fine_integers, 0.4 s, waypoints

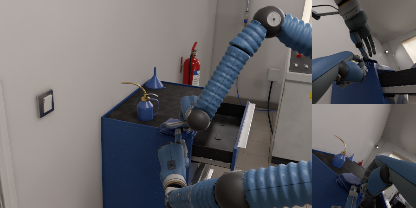R 716 -302 205, 15 -56 -82, 22 -79 58, 10, tips 27 58 199, 37 82 191, 7 107 200, -22 108 194. L 729 -252 73, 16 -90 -41, -41 32 -85, 0, tips 56 -124 151, 51 -176 193, 10 -64 104, -18 -60 95. Camera 411 1042 840, 30 -88 -37, -94 -33 4
71629,-30160,20472,25052,3397,1082,1016,2683,5827,19903,3686,8188,19106,686,10677,19953,-2204,10754,19358,72903,-25218,7309,6683,-24763,16449,0,5571,-12404,15088,5051,-17561,19319,981,-6408,10357,-1837,-6044,9481

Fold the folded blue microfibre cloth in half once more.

71657,-30175,20448,25049,3392,1072,1116,2883,5527,19903,3686,7888,19106,683,10668,19956,-2207,10714,19361,72896,-25252,7263,6669,-24823,16376,0,5561,-12400,15082,5080,-17460,19354,978,-6411,10346,-1836,-6077,9511
